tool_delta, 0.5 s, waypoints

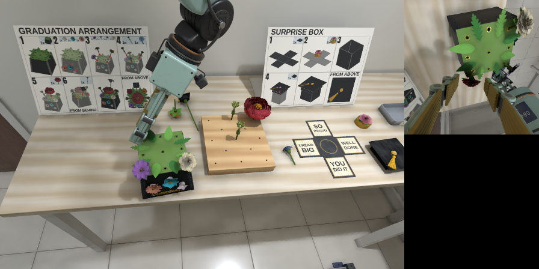R -138 507 399, -48 84 -26, -3 -30 -95, 67. Base. Camera 671, 5 80 60, 100 -6 0

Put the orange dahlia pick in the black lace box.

R520476445516494506481 B500500500
